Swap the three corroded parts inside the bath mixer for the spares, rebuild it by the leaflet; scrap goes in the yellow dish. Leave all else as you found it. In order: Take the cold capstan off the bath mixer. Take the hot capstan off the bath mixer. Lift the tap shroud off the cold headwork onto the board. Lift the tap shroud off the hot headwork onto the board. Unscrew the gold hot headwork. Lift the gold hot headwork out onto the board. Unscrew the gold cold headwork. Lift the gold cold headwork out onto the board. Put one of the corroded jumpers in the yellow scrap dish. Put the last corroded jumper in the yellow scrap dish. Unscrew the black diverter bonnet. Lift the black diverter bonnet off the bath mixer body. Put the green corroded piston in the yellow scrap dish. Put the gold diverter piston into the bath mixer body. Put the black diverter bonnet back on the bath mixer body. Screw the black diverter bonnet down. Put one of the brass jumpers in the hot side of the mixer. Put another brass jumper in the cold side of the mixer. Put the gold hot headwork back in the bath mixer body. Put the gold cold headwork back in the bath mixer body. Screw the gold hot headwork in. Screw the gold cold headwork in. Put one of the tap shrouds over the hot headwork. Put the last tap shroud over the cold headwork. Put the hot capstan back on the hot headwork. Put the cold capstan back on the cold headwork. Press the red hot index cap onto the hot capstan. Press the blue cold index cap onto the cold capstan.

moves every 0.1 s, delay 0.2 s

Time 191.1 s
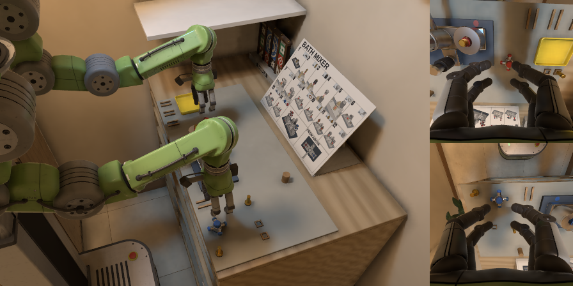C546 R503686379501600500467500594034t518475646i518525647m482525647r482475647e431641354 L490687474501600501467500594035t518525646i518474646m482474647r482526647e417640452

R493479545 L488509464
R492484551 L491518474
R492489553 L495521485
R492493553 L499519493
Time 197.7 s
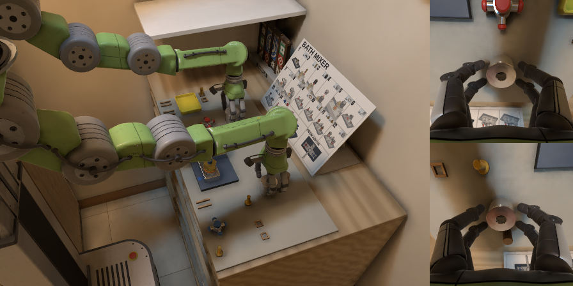C546 R544712411500600500468500595055t518465647i518535647m482535647r482465646e475633378 L518711495500600500468500595055t519535647i518465647m482464646r482536647e447632467

R498482499 L498482499
R498474499 L498473498
R493467498 L497467498
R487463496t500503500i500497500m500497500r500502501 L497462497500502500500t500498500i500502500m500502501r500497500
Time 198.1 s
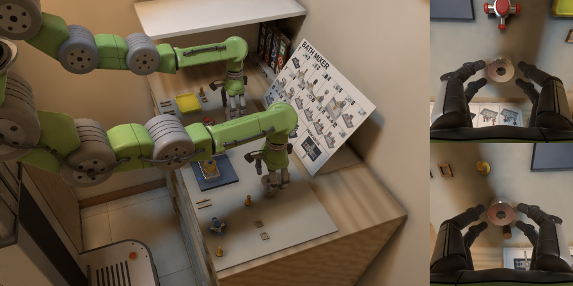C546 R544703411501600500468500595054t518465647i518535647m482535647r482465646e474632377 L518703494500600500468500595054t519535647i518465647m482464646r482536647e446632466

R478463494t500505500i500495500m500495500r500504501 L493462493500508500500t500495500i500505500m500505501r500495500
R470465492t500505500i500495500m500495500 L488466487500516501500t500495500i500505500r500495500
R461467490t500506500i500495500m500494500r500505500 L480474478500528501500t500495500i500505500m500505500r500494500
R456468488i500495500m500495500r500506500 L472482470499538501500t500495500i500505500m500506500r500494500e478517484
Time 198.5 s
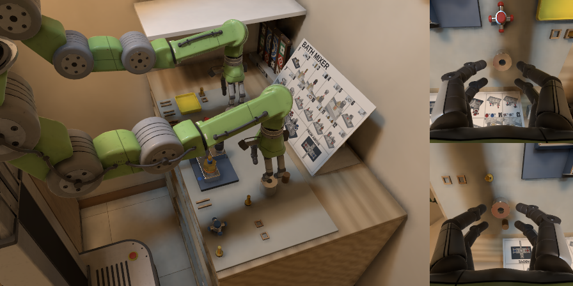C546 R536689409501600500468500595046t518469647i518532647m482531647r482468647e466633374 L515690492501600501479500598047t519531647i518468647m482468647r482532647e442630464

R453470488t500504499i500494499m500494499r500506499e468501488 L465491464499547501500t500496499i500506499m500507499r500494499
R453473488t500501500i500498500m500498500r500502500 L463497460500552501500t500498500i500502500m500502500r500498500
R458484489i500499500r500501500 L462501459500554501500i500501500m500501500r500499500
R464494491m500501500 L463502459499555501500
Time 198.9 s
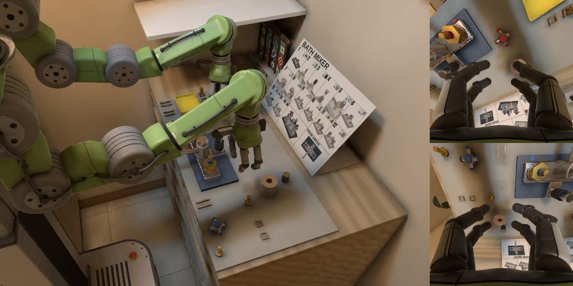C546 R517677404502600501468500595036t518474646i518526646m482526647r482473646e450634368 L502685478501600501542499591037t519526646i518474646m482474647r482526646e429639455

R474509494 L467505463499550502500
R484521496 L471508468500542502500e473509486
R492525498 L480511476500530501500e479504490
R497522499 L488511484499519501500
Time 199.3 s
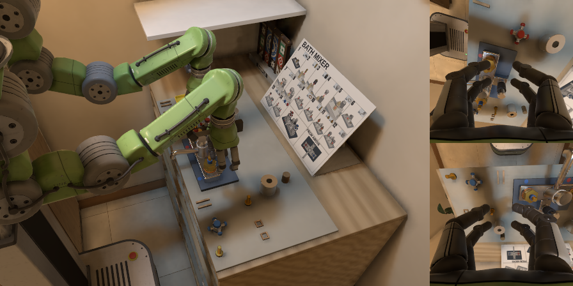C546 R505679401501600500468500595037t518473647i518526647m482526647r482473647e441638363 L488686462501600501591499541037t519526647i518473647m482474647r482526647e415646448

R498515500 L494508492499509501500
R499508500 L497505497
hold
L499500499
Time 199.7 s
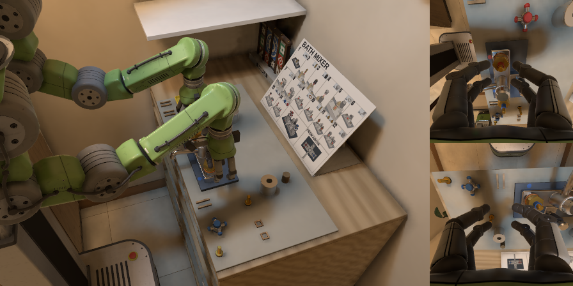C546 R505686401500600500468500595037t518473647i518526647m482526647r482473647e440641363 L485690458500600500597500524037t519526647i518473647m482474647r482526647e412647446

hold
hold
L499502500500497500500
L499506500500495500500
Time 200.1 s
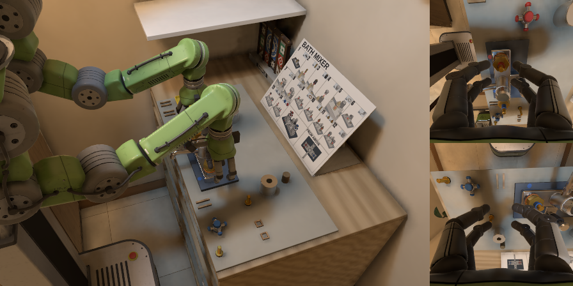C546 R505686401500600500468500595037t518473647i518526647m482526647r482473647e440642363 L485690458500600500597500524037t519526647i518473647m482474647r482526647e412647446

L499514500500494500500
L499520499500495500500
L499522499
L499520500500499499500t500497500i500503500m500503500r500497500
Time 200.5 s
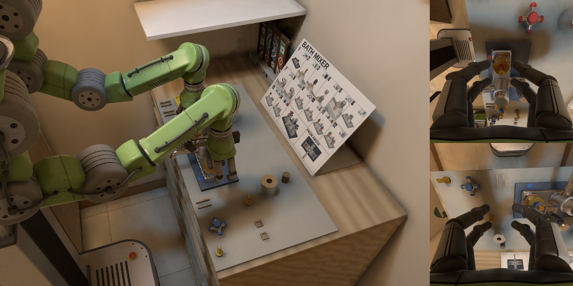C546 R505686401500600500468500595037t518473647i518526647m482526647r482473647e440642363 L485696458499600500595501532037t519526647i518473647m482474647r482526647e411650446

L499514500t500491500i500508500m500509500r500491500
L498507499t500488500i500512500m500512500r500488500
Lt500491497i500514496m500514496r500486496
Lt500499500i500501500m500502500r500498500
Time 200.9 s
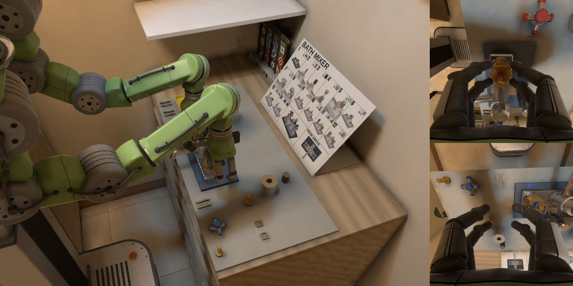C546 R505686401500600500468500595037t518473647i518526647m482526647r482473647e440642363 L485702458500600500595500532023t519518647i518480647m482481647r482519647e410652446

Lt500489496i500513495m500514495r500486495
L499499500t500476489i500530485m500530484r500469484
Lt500465480i500545470m500545469r500454469
Lt500466479i500545468m500546467r500454467
Lt499468481i500544471m500544470r500457470
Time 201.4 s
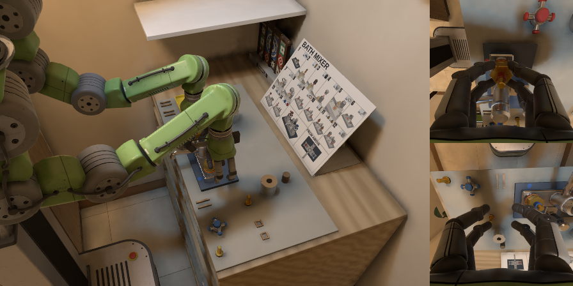C546 R505686401500600500468500595037t518473647i518526647m482526647r482473647e440642363 L485702458500600500595500532016t519516646i518483646m482484646r482516646e410653446

Lt499470482i500542473m500542472r500459472
L499498500500498500500t499471484i500541475m500541474r500460474
L499498500500488500500i500540475m500540474
L499498500500475500500t499472484m500540475r500461475
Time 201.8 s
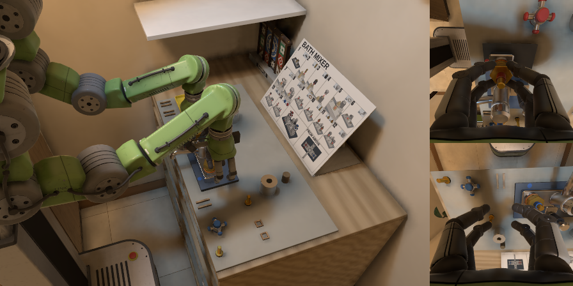C546 R505686401500600500468500595037t518473647i518526647m482526647r482473647e440642363 L485702458500600500594500533015t519515646i518484646m482485646r482515646e410653446

L499498500500461500500
L499498500500449500500t499472485i500540476
L499498500501444500500m500539476
L498498499501443500500
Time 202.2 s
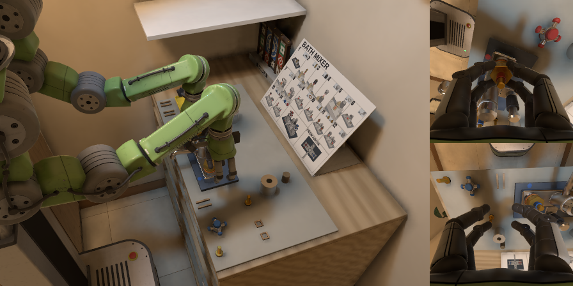C546 R505686401500600500468500595037t518473647i518526647m482526647r482473647e440642363 L485702458500600500564500577015t519515646i518483646m482484646r482515646e410650446

L499498499500443500500i500539476r500461476
L499498499500443500500t499474487i500536480m500536479r500464479
L499498499500443500500t499479490i501530485m501530484r501470484
L499498499500442500500t499482492i501526488m501526488r501475488
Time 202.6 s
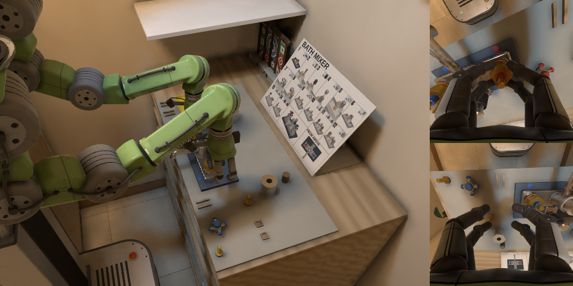C546 R505686401500600500468500595037t518473647i518526647m482526647r482473647e440642363 L485702458500600500475500597016t519515646i518483646m482484646r482515646e409647446

L499498499500442500500t499485493i501522490m501522490r501478490e500495500
L499499499500443500500t499486495i501520492m501520492r501480492
L499499499500444500500t499487495i501518493m501518493r501482492
L499499499500443500500t499488496i501516494m501517494r501483493
